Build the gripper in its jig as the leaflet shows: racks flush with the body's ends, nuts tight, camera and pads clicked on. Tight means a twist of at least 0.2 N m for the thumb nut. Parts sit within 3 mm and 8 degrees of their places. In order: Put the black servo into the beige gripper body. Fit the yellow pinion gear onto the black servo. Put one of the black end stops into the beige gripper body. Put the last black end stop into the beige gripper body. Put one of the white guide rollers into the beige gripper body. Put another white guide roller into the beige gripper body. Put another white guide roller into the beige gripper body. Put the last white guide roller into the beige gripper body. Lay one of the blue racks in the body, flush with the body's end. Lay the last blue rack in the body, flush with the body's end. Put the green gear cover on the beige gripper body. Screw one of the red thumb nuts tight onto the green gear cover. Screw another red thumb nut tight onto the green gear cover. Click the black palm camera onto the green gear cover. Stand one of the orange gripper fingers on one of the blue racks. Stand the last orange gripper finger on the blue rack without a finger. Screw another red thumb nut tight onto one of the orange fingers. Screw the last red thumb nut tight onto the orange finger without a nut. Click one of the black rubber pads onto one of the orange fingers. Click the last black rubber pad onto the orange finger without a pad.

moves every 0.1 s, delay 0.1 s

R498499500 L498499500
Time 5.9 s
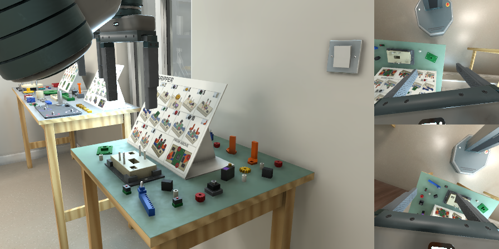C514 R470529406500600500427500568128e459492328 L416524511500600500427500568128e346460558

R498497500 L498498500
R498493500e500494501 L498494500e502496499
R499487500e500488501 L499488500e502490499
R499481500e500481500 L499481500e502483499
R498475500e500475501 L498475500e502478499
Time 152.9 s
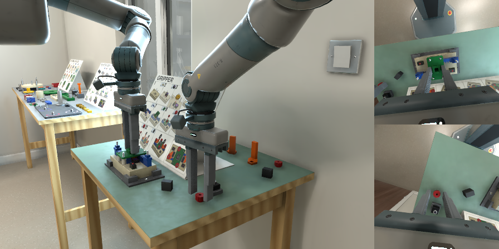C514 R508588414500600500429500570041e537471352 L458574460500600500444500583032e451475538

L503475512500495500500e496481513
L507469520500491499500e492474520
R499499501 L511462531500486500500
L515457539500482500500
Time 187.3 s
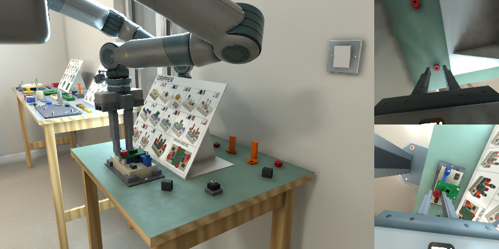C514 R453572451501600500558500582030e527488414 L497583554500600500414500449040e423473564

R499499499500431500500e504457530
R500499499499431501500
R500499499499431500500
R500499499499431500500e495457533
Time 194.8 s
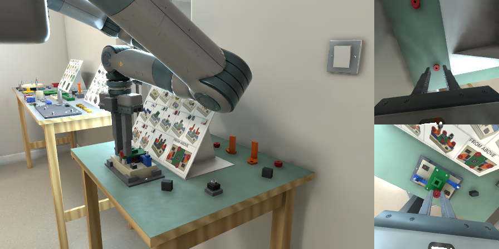C514 R454574451500600500581500442023e516515394 L496583554500600500414500450040e423473564

R500499499500520500500e499501498
R500499499500528500500e501499500
R500500499500530499500e501499500
R500499499500531499500e502497502
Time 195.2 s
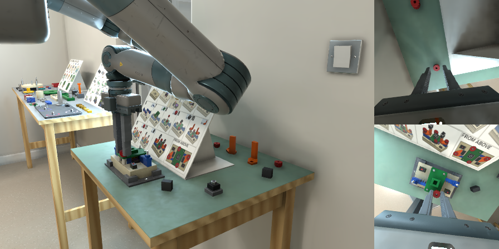C514 R454574451499600500567500426023e515516394 L496583554500600500414500450040e423473564

R500499499500530499500e501498501
R500499499500521500500
hold
R500499499500504500500
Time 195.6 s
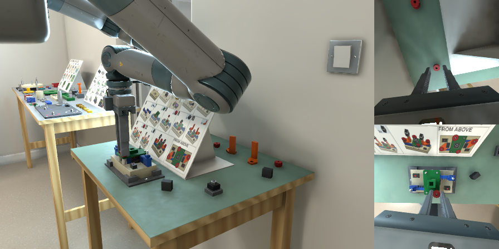C514 R454574451499600500542500409023e515515394 L496583554500600500414500450040e423473564

hold
hold
hold
R500499499500481499510
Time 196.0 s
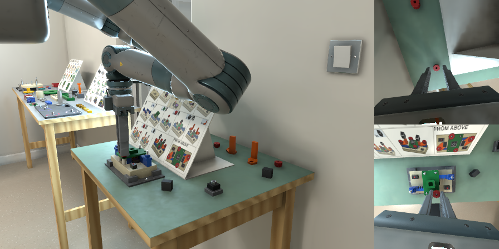C514 R453574451499600500540500408023e515516394 L496583554500600500414500450040e423473564

R500499499500461499506
R500499499500446500500e520470520
R499500499500441500500
R499499499500440500500
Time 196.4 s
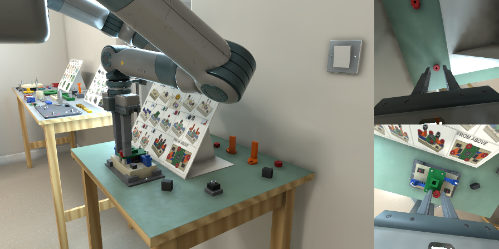C514 R454574451500600500579500439029e520508399 L497583553500600500414500450040e423473564

R499499499500443500500e516467521
R499499499499459501500
R500499499499480501483
R500499499500505501500
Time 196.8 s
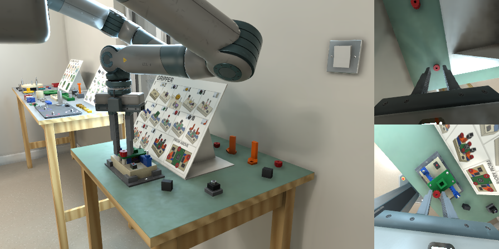C514 R454574451500600500599500486025e524500405 L496583554500600500414500450040e423473564

R499499498500524500500
R499500498500536500500
R499500498500541500500
R499499498500543500500e490521483
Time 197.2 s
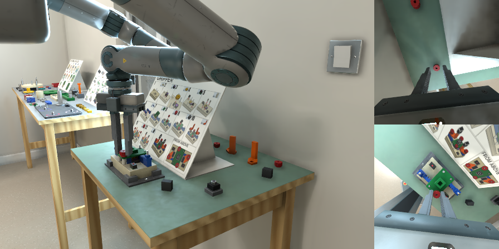C514 R454574451500600500589500455024e521505401 L497583554500600500414500450040e423473564

R500499498500541500500
R500499498500529500500
hold
R500499498500506500500
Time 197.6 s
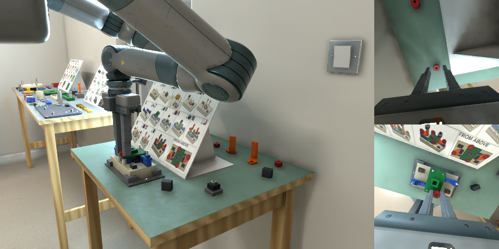C514 R454574451500600500567500426024e518511397 L496583554500600500414500450040e423473564

hold
hold
hold
R500499498500508500500
R500499498500517500500
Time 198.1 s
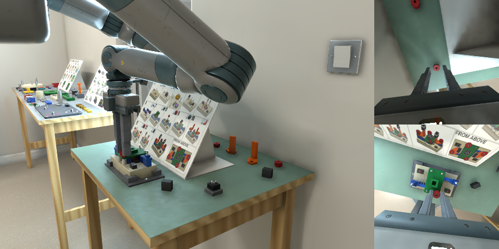C514 R454574451500600500566500424024e518511397 L496583554500600500414500450040e423473564

R500499498500524500500
R500499498500525500500e493510492
R500499498500518500500
hold
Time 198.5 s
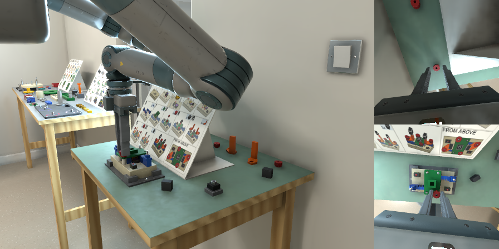C514 R454574451500600500545500410024e515515394 L496583554500600500414500450040e423473564

hold
hold
hold
R500499498500481500510
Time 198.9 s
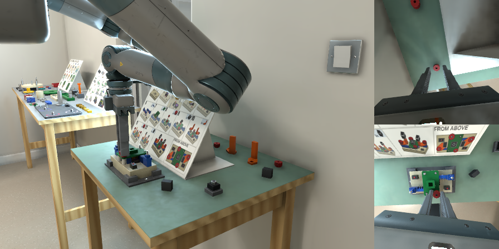C514 R454574451500600500540500408024e515515394 L496583554500600500414500450040e423473564

R500499498500461500506
R500499499500446500500e519470520
R499499500500441500500
R499499500500440500500
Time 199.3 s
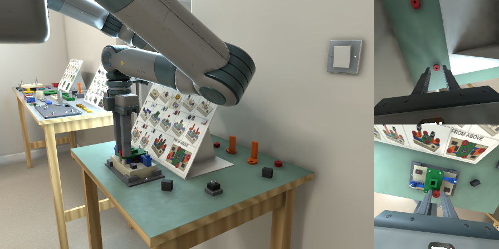C514 R454574451500600500574500433030e520508399 L497583553500600500414500450040e423473564

R499499499500443501500e516467521
R499499499500459501500
R500499499500480500482
R499499499500506500500
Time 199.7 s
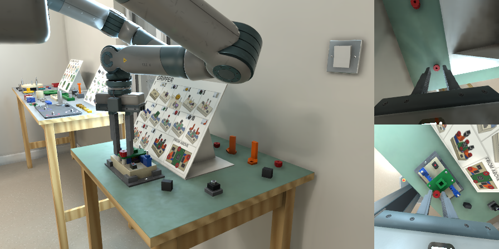C514 R454574451500600500599500485030e524500405 L496583554500600500414500450040e423473564

R499500498500525500500
R500500498500537500500
R500500498500541500500e491520483
R500500498500542500500
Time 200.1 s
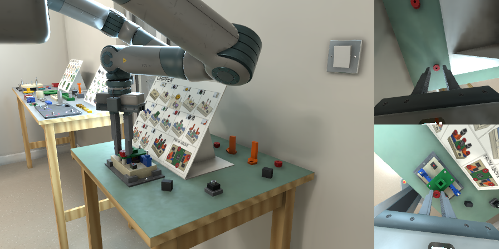C514 R454574451500600500592500460023e521505401 L496583554500600500414500450040e423473564

R500500498500540500500
R500500498500529500500
hold
R500500498500506500500
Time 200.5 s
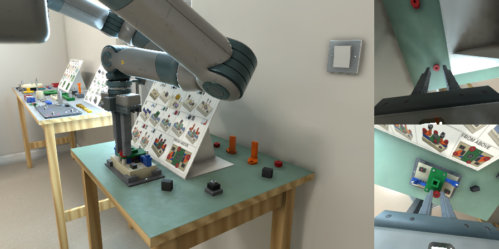C514 R454574451500600500568500427023e518511397 L496583554500600500414500450040e423473564

hold
hold
hold
R500500498500509500500
